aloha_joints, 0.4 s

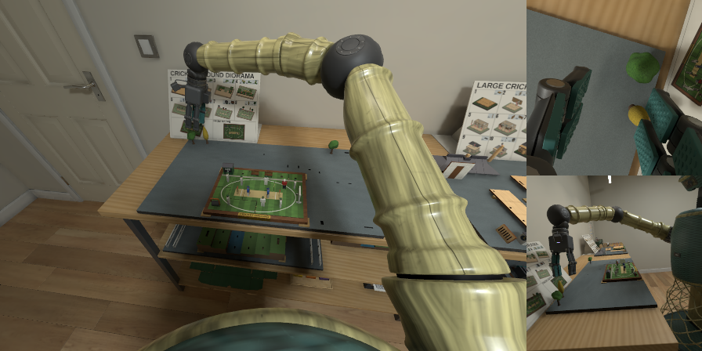R joints 114 6 66 63 -51 -70 -28, 895 167 140, 5 25 -97, 97 -24 -2, 51. Torso joints 508. Base. Head -7 42. Camera 134 -10 513, 74 -9 -67, -12 -99 0
[1.987, 0.097, 1.144, 1.093, -0.890, -1.227, -0.481, 0.46, 0.508, 0.000, 0.000, 0.000, -0.123, 0.733]

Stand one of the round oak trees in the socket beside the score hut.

[1.918, 0.007, 1.143, 0.928, -0.881, -1.194, -0.543, 0.46, 0.508, 0.000, 0.000, 0.000, -0.121, 0.733]
